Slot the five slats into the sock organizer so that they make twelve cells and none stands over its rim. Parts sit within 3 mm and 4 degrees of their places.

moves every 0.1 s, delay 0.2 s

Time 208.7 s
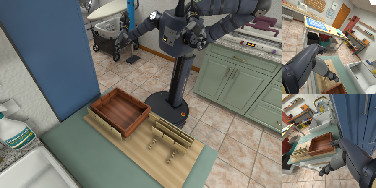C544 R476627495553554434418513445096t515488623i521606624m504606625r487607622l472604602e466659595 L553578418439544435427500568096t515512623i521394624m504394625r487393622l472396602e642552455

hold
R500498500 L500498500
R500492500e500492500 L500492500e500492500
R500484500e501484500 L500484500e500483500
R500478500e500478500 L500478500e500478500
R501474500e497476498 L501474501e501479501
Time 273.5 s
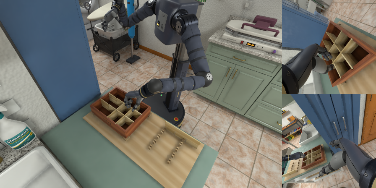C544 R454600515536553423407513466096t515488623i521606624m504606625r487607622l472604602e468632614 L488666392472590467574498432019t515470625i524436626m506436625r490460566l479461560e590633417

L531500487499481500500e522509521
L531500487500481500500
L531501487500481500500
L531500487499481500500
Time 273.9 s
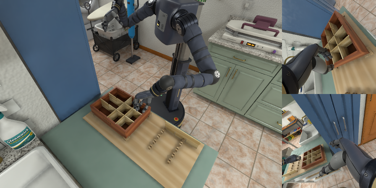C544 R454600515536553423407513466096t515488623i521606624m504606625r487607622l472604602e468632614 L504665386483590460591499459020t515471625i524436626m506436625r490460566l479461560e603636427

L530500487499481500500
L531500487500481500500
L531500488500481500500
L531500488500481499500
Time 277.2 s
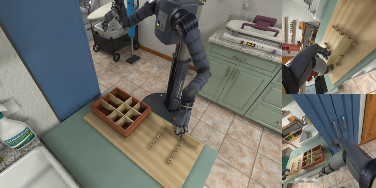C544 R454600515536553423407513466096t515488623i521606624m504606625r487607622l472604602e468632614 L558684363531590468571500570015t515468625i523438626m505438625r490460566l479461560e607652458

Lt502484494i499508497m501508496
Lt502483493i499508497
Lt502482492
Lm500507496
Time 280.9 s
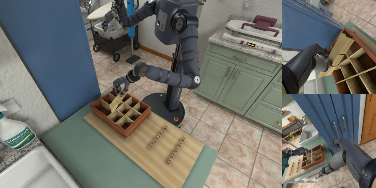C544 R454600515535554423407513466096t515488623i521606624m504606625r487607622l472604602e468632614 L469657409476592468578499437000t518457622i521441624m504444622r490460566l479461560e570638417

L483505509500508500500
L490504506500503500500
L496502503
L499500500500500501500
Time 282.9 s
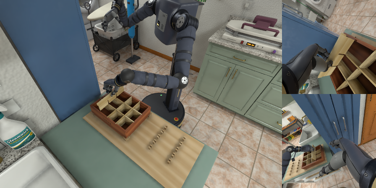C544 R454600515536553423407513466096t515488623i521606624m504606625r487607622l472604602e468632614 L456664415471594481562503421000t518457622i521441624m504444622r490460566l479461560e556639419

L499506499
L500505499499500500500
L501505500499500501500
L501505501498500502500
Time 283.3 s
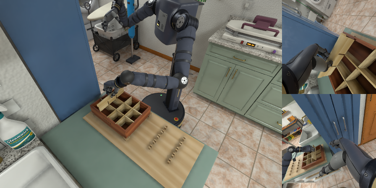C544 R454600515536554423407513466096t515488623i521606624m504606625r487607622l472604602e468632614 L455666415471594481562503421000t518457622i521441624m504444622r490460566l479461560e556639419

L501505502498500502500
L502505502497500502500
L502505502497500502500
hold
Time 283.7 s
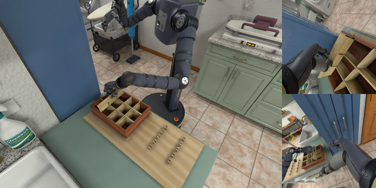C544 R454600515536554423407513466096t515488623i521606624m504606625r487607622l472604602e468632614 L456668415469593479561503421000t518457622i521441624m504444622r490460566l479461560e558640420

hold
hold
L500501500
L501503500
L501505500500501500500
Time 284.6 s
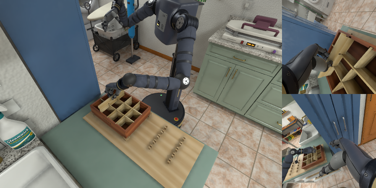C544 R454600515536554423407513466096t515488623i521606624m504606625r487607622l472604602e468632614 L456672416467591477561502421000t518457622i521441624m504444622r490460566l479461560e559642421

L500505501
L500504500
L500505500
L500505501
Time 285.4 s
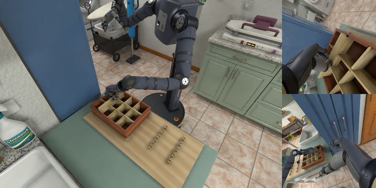C544 R454600515536554423407513466096t515488623i521606624m504606625r487607622l472604602e468632614 L456676416467591477561502421000t518457622i521441624m504444622r490460566l479461560e559643422

L501505500
L501505500
L500505500
L500505500
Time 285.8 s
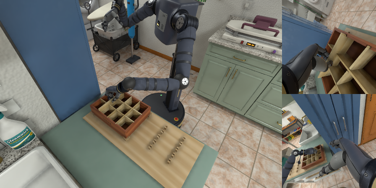C544 R454600515536554423407513466096t515488623i521606624m504606625r487607622l472604602e468632614 L456678416467592477561502421000t518457622i521441624m504444622r490460566l479461560e560644423

L500505500
L500505500
L500505500
L500505500
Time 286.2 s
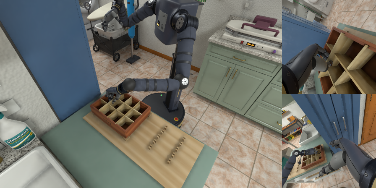C544 R454600515536554423407513466096t515488623i521606624m504606625r487607622l472604602e468632614 L456681416467591477561502421000t518457622i521441624m504444622r490460566l479461560e560644423

L500505500
L500504501
hold
hold
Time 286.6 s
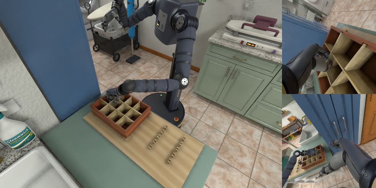C544 R454600515536553423407513466096t515488623i521606624m504606625r487607622l472604602e468632614 L455683416467591477561502421000t518457622i521441624m504444622r490460566l479461560e560645424

Lt501488495i500507498m500505498
Lt500496498i500502499m500502499
Lt500501500i500499500m500499500
Lt500502500i500498500m500498500
Lt500503500i500497500m500496500
L500500499t500504500i500496500m500496500
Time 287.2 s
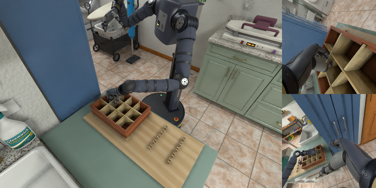C544 R454600515536553423407513466096t515488623i521606624m504606625r487607622l472604602e468632614 L456683416467591477561502421001t518458622i521440624m504444622r490460566l479461560e560645424

Lt499510502i501494501m501494502
Lt498510502i501496501
Lt498509502i502499501m501496503
Lm501498501
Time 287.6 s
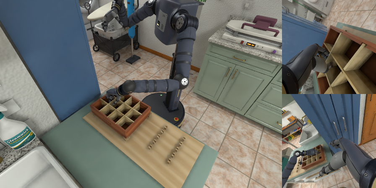C544 R454600515536554423407513466096t515488623i521606624m504606625r487607622l472604602e468632614 L456683416467592477561502421011t517463623i522436625m504439622r490460566l479461560e560645424

L500498500t499503500i501500500m501498501
L500493500
L501486500
L501478500
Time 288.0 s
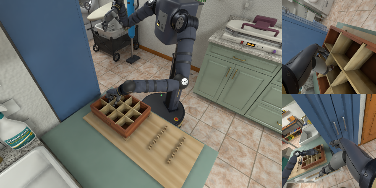C544 R454600515536553423407513466096t515488623i521606624m504606625r487607622l472604602e468632614 L456683416467592477561502421022t515472624i523434625m506434625r490460566l479461560e560644424

L501472500
L502464501
L504458503
L509457505e502490491
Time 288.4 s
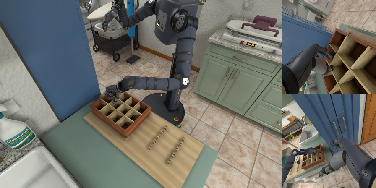C544 R454600515536553423407513466096t515488623i521606624m504606625r487607622l472604602e468632614 L456672416467591476561502421024t515472624i524434625m506434625r490460566l479461560e560641420

L513460507e504492492
L513469507
L511479506
L506489503
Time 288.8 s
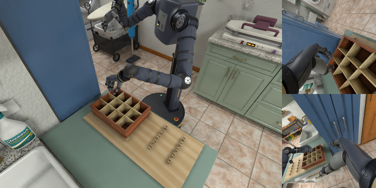C544 R454600515536553423407513466096t515488623i521606624m504606625r487607622l472604602e468632614 L460654418467591476561502421024t515472624i524434625m506434625r490460566l479461560e561637416

L502497501
hold
hold
hold
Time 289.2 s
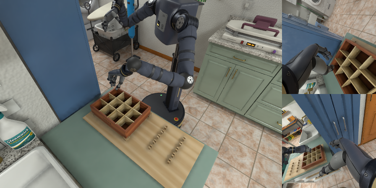C544 R454600515536554423407513466096t515488623i521606624m504606625r487607622l472604602e468632614 L462650419467591477561502421024t515472624i524434625m506434625r490460566l479461560e562636416

hold
hold
hold
hold
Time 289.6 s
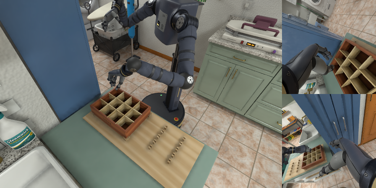C544 R454600515536553423407513466096t515488623i521606624m504606625r487607622l472604602e468632614 L462651419467591477561502421024t515473624i524434625m506434625r490460566l479461560e562636416

hold
hold
hold
hold
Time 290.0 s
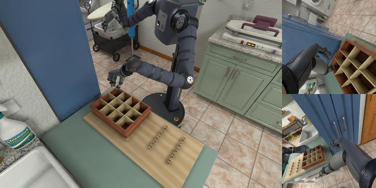C544 R454600515536553423407513466096t515488623i521606624m504606625r487607622l472604602e468632614 L462651419467591477561502421024t515473624i524434625m506434625r490460566l479461560e562636416

done
